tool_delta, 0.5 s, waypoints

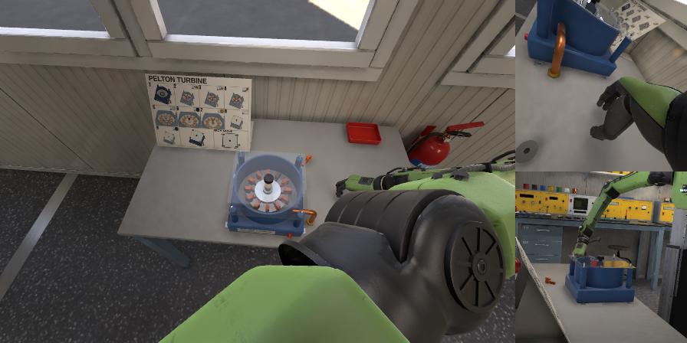R 332 736 356, 0 100 -1, -79 0 62, 44, tips 15 17 124, 23 76 126, 7 76 125, -10 40 66. Base. Head -37 57. Camera 786, 0 84 54, 100 0 0

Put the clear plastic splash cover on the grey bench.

R514602369478535448508t500496500i500504500m500505500r500500500
